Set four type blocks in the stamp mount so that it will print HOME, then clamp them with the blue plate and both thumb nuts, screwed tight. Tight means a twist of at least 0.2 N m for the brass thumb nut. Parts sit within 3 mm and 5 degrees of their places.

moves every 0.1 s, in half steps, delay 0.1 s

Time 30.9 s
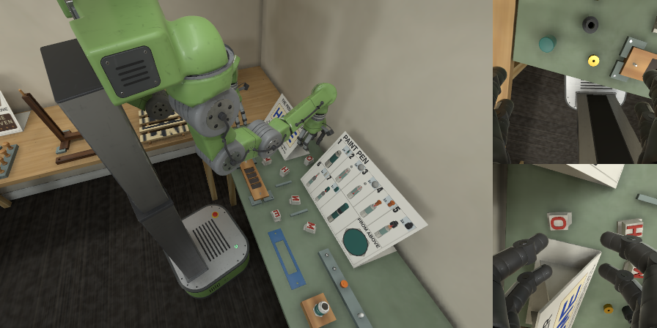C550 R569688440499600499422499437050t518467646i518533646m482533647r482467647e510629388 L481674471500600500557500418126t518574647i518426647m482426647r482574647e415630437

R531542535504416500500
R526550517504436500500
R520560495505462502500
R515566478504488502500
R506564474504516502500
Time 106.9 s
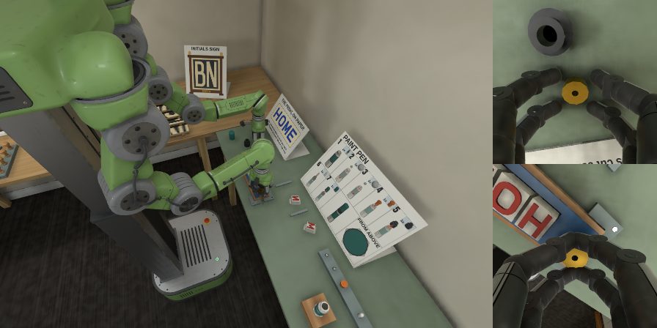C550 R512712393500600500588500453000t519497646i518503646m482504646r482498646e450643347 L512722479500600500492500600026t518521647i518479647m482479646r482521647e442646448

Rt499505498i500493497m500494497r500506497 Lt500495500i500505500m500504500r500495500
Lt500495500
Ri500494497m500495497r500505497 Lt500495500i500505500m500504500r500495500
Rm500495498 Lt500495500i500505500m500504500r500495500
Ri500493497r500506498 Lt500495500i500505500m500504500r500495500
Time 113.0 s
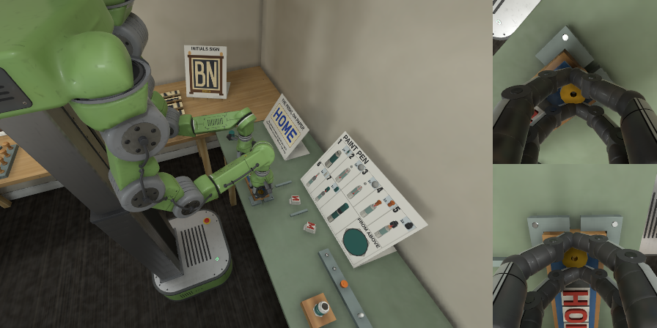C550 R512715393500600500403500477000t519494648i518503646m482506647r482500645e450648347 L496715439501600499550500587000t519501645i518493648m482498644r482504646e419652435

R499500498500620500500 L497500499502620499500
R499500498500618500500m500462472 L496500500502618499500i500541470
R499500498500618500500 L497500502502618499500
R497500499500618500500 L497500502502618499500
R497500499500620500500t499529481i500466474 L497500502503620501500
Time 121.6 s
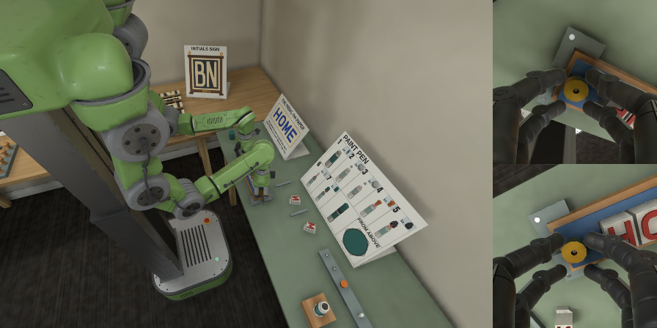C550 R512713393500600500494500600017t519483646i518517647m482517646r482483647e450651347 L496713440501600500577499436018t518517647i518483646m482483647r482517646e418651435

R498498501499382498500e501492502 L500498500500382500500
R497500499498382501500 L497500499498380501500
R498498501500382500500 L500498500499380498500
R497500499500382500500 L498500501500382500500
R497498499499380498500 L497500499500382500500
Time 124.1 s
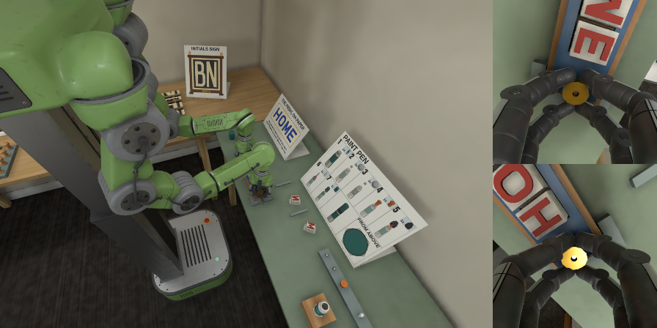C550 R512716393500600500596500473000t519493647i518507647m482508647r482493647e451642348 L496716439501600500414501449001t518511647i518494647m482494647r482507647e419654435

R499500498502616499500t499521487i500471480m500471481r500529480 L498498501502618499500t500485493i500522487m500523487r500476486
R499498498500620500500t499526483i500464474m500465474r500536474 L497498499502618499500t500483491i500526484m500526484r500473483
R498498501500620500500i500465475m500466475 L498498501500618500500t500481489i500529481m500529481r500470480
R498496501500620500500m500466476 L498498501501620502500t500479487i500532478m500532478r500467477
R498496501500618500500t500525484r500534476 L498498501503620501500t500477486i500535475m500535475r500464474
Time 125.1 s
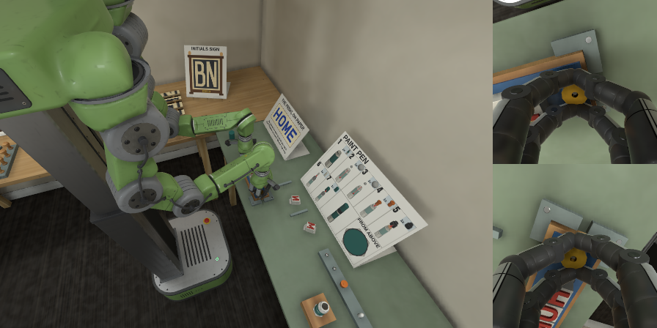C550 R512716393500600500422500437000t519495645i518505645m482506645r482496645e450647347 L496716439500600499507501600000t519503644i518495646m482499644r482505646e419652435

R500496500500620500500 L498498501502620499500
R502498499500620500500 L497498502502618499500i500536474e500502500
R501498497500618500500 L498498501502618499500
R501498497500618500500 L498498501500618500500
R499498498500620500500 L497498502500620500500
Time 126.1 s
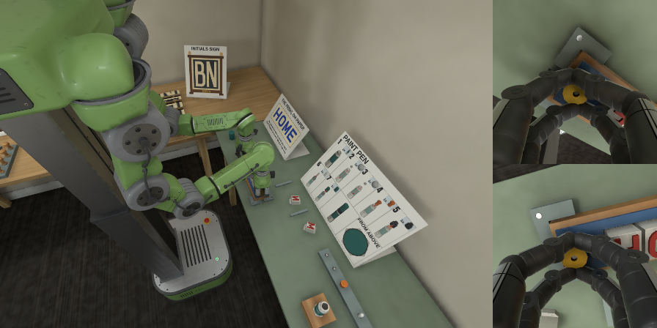C550 R512716394500600500499500600000t519495645i518505645m482506645r482496645e450651347 L496716440501600500573499432000t519502643i518494647m482499644r482508647e419651435

R499498498500618500500 L497500499500620500500
R499498498500618500500t499522486i500469478m500469479r500530479 L497498499502618499500t499484491i500533477m500528481r500464476
R499496498500620500500t499511493i500483490m500483490r500516490 L497498499502618499500t499495497i500519488m500514491r500479487
R499494498500566500500t499497499i500501499m500500499r500498499 L497496499500566500500t499508502i500500497m500495500r500498497
R497490499500472500500t500489501i500512501m500511501r500488501 L497492499500472500500t499516504i500490499m500485503r500508499
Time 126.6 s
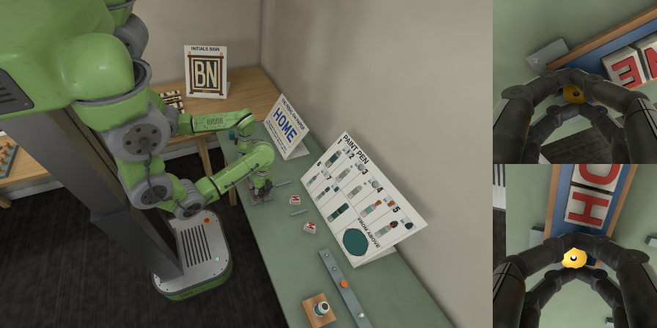C550 R512716393500600500589500545000t519495645i518505645m482506645r482496645e450652347 L496716440501600500472500404000t519501643i518493647m482499644r482508647e419650435

R497488499500404500500 L497488499500404500500m500485503
R497488499500382500500t500492502r500490502 L497488499500384500500t499512503i500489502r500507501
R497492499500380500500m500504501r500495501 L500492500498382501500t500504501i500495501
R500496500500382500500t500499500e500490500 L500496500498382501500t500501500
R499500498500382500500 L500498500500380500500t500499500r500501500e500510500
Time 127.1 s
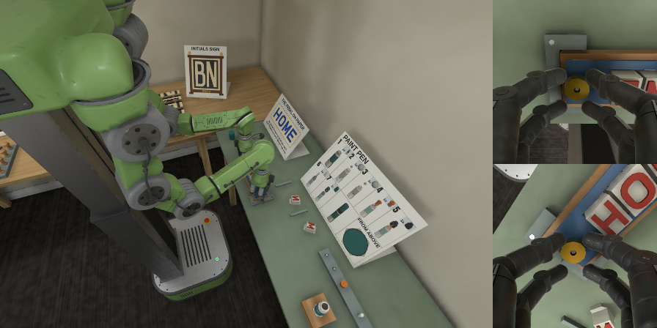C550 R512713393500600500537500593016t519484647i518516646m482516646r482484646e450651347 L496714440500600500541500409018t518518647i518484646m482484646r482516647e419650435

R499500498499382498500e500492500 L497500499500380500500
R497500499499380498500 L497498499500380500500
R498498501500380500500 L500496500500382500500
R497500499500382500500 L497500499500382500500
R498498501500382500500 L500500500500382500500
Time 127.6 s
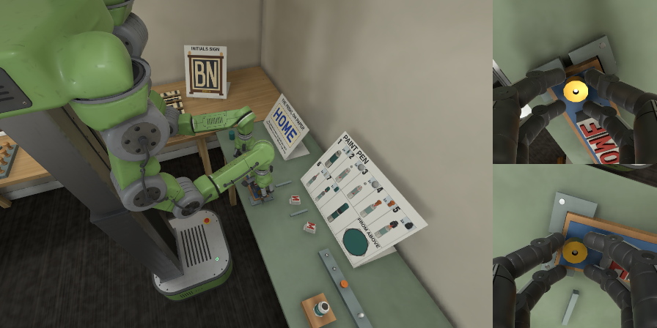C550 R512713393500600500432500574017t519484646i518516646m482517647r482483647e450649347 L496713440500600500600500498018t518517647i518483647m482483647r482517647e419651435

R497498499499380498500 L499500498500380500500
R499498498499382498500 L499498498500382500500
R500498500500382500500 L499498498500382500500
R497500499500382500500 L497500499497382499500
R497500499499382498500 L498498501499382498500
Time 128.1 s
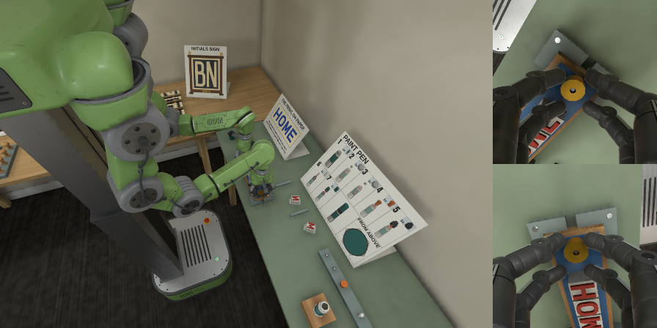C550 R512713393500600500404500472017t519484646i518516646m482517647r482483647e450647347 L496713440500600500545500589018t518517647i518483647m482483647r482517647e419652435

R497498499499382498500 L497500499500382500500
R500498500500382500500 L499500498498382501500
R500500500500382500500e504484502 L500498500498380501500e503504501
R500498500500380500500 L500498500500380500500
R497498499500380500500 L497500499500382500500
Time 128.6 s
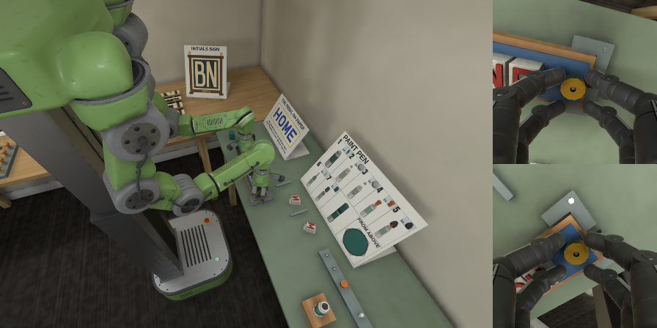C550 R512713393500600500483500401017t519484646i518516646m482517647r482483647e451645347 L496713440501600500440501580018t518517647i518483647m482483647r482517647e419653435

R497502499499382498500 L497502499499382498500
R497506499499382498500 L498506501499382498500
R499508498500382500500t500505500i500496500m500495500r500505500 L498508501498380501500t500495500i500505500m500505500r500495500
R499508498500382500500 L499508498498380501500
R500506500500408500500t500505500i500496500m500495500r500505500 L499506498500408500500t500495500i500505500m500505500r500495500
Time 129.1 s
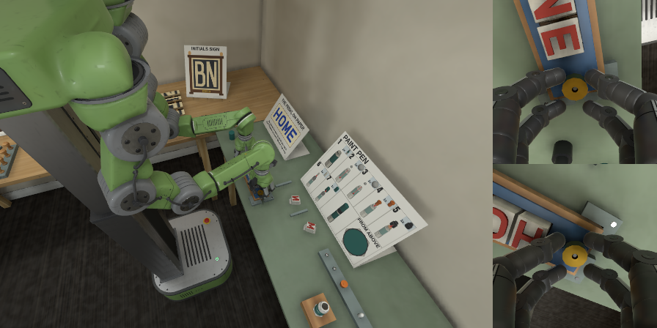C550 R512715393500600500582500442016t519484647i518516646m482516647r482484647e451642347 L496715440500600500402500480016t518516647i518484647m482484647r482516647e419654435

R497504499500456500500t500505500i500496500m500495500r500505500 L499502498501458497500t500497500i500505500m500505500r500494500
Rt500505500i500496500m500495500r500505500 L498500501499490498500t500500499i500505500m500505500r500494500
Rt500505500i500496500m500495500r500500499 Lt500501500i500505500m500505500r500494500
Rt500505500i500496500m500494500r500499500 L498498501500500500500t500501500i500505500m500505500r500495500
R500498500500500500500i500496500 Lt500496499i500506498m500505498r500494498
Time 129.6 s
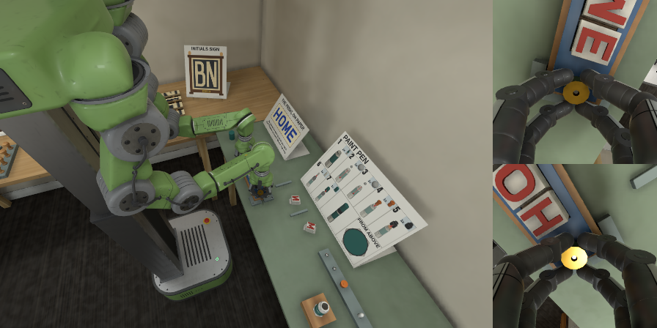C550 R512716393500600500598500480001t519493647i518510646m482508647r482490647e451642347 L496716440501600499418500442006t518513647i518491647m482492647r482507647e419654435

Rt500499499i500495500m500499499 Lt500488495i500516492m500515492r500484492
Rt500506497i500493497m500491496r500508497 Lt500485494i500519490m500519490r500480489
R498500501500528500500t499517491i500479488m500477486r500523488 L497500499502528499500t500487494i500519489m500520489r500479488
R498498501500574500500t499521488i500474483m500472482r500528484 L497498499502574499500t500486493i500521487m500523487r500476485
R498498501500606500500t499520489m500474484r500525486 L498498501500606500500t500484492i500525485m500526485r500472483
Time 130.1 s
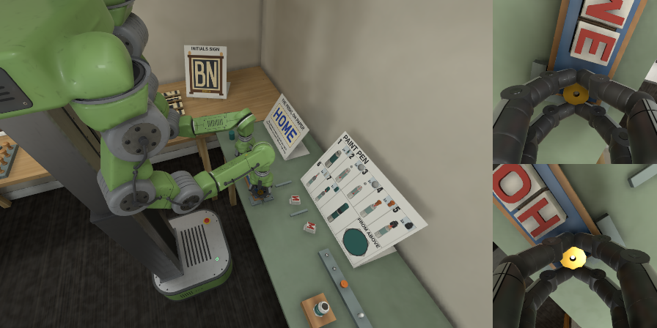C550 R512716393500600500596500473000t519494646i518506646m482504646r482492645e451642348 L496716439501600500414501449000t519507645i518495645m482495646r482505646e418654435

R498498501500618500500t500521488i500474483m500473482r500525485 L498498501500618500500t500483491i500527484m500528483r500471482
R498496501502620499500t499523487i500471481m500471481r500526484 L498498501502620499500t500481489i500530480m500531480r500467478
R498496501502620499500t499525484i500468477m500468477r500528481 L497498502502620499500t499480488i500532478m500534477r500464475
R498498501500618500500t499526483i500466475m500466475r500530479 L497498502503618501500t499479487i500533476m500535475r500463473
R500498500500618500500i500466476 L498498501503618501500
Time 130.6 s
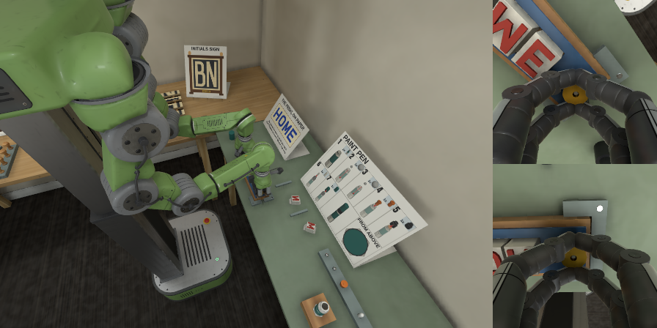C550 R512716393500600501522501402000t519496646i518505645m482503645r482495644e450644347 L496716439501600500414501551000t519504644i518497645m482498644r482503645e418653435

R500498500500620500500 L498498501500620500500
R500498500500618500500r500530480 L498498501500618500500
R500498500500618500500 L498498501502618499500i500534475
R500498500500618500500 L498498501502618499500
R499498498500618500500 L498498501502618499500r500464473e500502500
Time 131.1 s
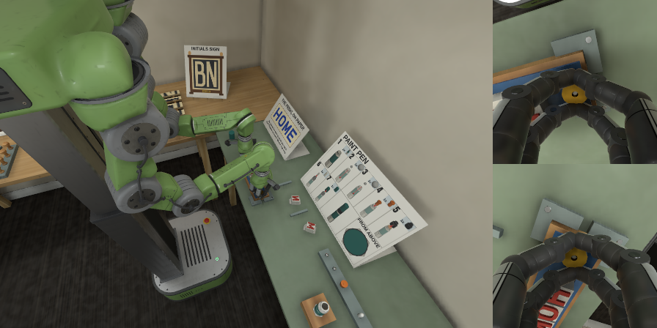C550 R512716393500600501422500437000t519496646i518505645m482503646r482496643e450646347 L496716439501600500508500600000t519503644i518496645m482498644r482504646e418653435

R499498498500620500500m500464473 L499498503502620499500
R499498498498620501500 L498498501502620499500m500532477
R499498498498618501500 L498498501502618499500r500463473
R499498498500618500500 L498498501502618499500
R499498498500620500500 L498498501502620499500r500462472
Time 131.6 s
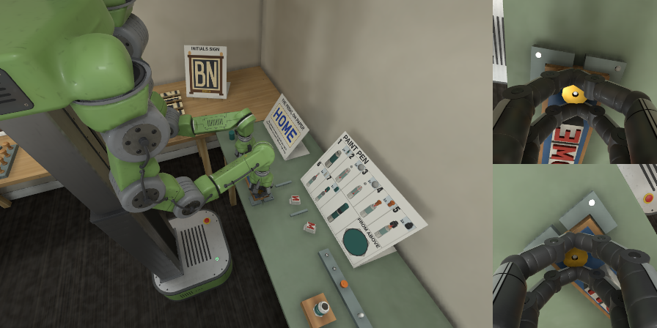C550 R512716394500600500409500542000t519496646i518505645m482504646r482497643e450649347 L496716439501600500593499537000t519502643i518496646m482498644r482505647e418652435

R499500498500620500500 L498498501500620500500
R499500498500620500500 L498500501500618500500
R499500498500618500500 L498500501502618499500i500536473r500461471
R499500498500618500500 L497500499502620499500
R499500498500618500500 L497500499502618499500
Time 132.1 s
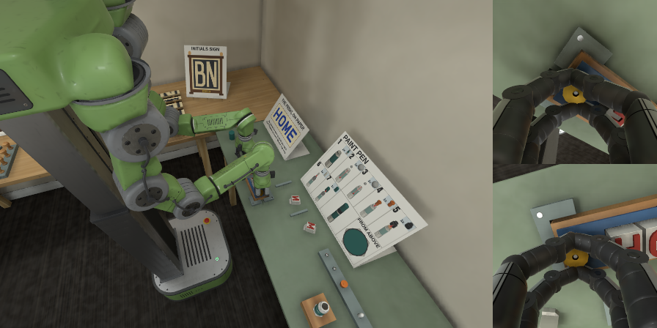C550 R512716393501600500499500600000t519497645i518504644m482505647r482497643e450650347 L496716440501600500574499432000t519501642i518495646m482498644r482506648e419651435

R499500498501618502500 L497500499500618500500
R499500498501620502500t499522486i500471480m500466475r500526483e503500501 L497500499500620500500t500485491i500534476m500529480r500463474e500502500
R499500498500620500500t499511493i500485491m500481487r500513493 L497500499502620499500t500496498i500519488m500515492r500479487
R499496498500566500500t499497499i500503500m500500497r500497501 L497498499502566499500t500508503i500501497m500496500r500499496
R499492498500470500500t499488501i500514503m500511500r500487504 L497492499500470500500t499516505i500491499m500485503r500509499
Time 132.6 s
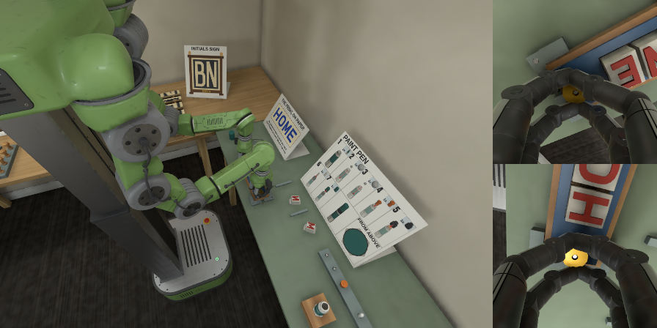C550 R512716394500600500590500545000t519496646i518503644m482506647r482497643e451651347 L496715440501600500471500404000t519501642i518493647m482498644r482507648e418651435

R497488499500404500500i500513503r500487504 L499488498498404501500
R497490499500382500500 L499488498498382501500t500512503i500489501
R497492499500382500500 L500492500500382500500t500504501i500495501
R499496498500382500500 L500496500500382500500t500501500r500502500
R499498498500380500500 L500498500500382500500
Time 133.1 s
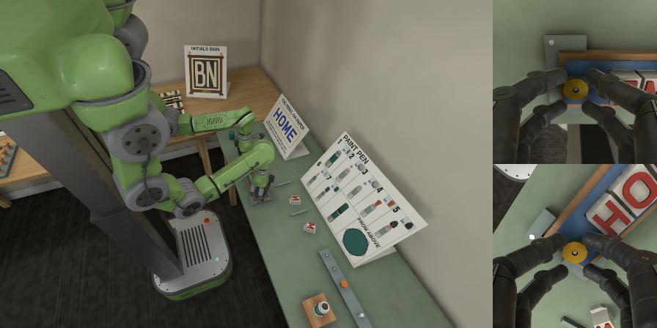C550 R512713393500600500537500593016t518484647i518516647m482516647r482484646e450650347 L496714440501600500542499409018t518517647i518484646m482484647r482516647e418651435

R497500499500382500500 L498498501500382500500
R498500501500382500500 L497498499500380500500
R498498501499380498500 L499500498498380501500
R497498499499380498500 L499498498498380501500
R499498498500382500500 L497498499500382500500
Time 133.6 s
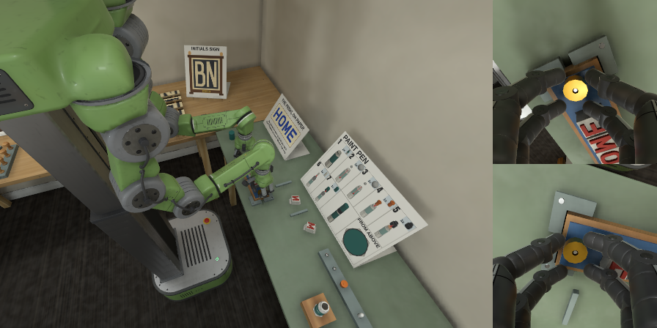C550 R512713393500600500433500574017t518484647i518516647m482517647r482484646e450649347 L496713440501600500600499498018t518517647i518483647m482484647r482517647e419652435

R499500498500382500500 L497500499500382500500
R498500501500382500500 L500500500500382500500
R498498501499382498500 L500498500500382500500
R499498498499382498500 L497500499500382500500
R499500498500382500500 L497500499500382500500
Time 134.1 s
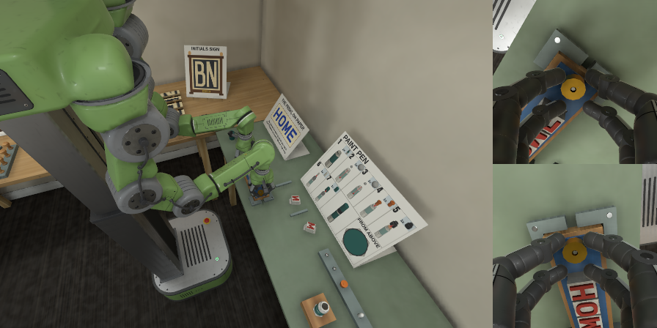C550 R512713393500600500404500472017t518484647i518516647m482517647r482484646e450647347 L496713440500600500545500589018t518517647i518483647m482483647r482517647e419653435

R497500499500382500500 L500498500499382498500
R497498499500382500500 L500498500499382498500
R497498499500380500500 L497498499498380501500
R500500500500380500500e501486502 L497500499498380501500
R500498500499382498500 L500500500500382500500
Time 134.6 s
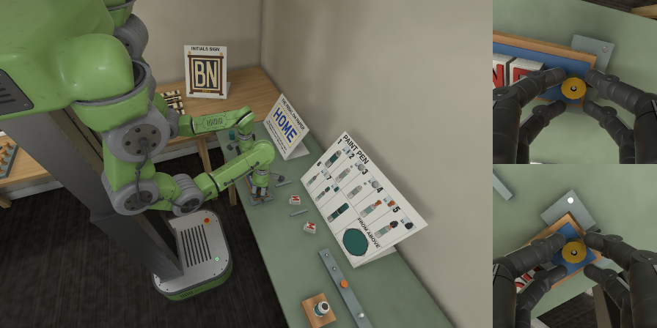C550 R512713393500600500483500401017t518484647i518516647m482517647r482484646e450645347 L496713440501600500440500580018t518517647i518483647m482483647r482517647e419654435

R499500498499382498500 L500502500500382500500
R497506499500380500500 L497506499499380498500
R498510501500382500500t500505500i500495500m500494500r500505500 L497508499499382498500t500495500i500505500m500506500r500495500
R497510499500382500500 L499508498499382498500
R499506498500408500500t500505500i500495500m500494500 L499506498498408501500t500495500i500506500m500506500r500495500
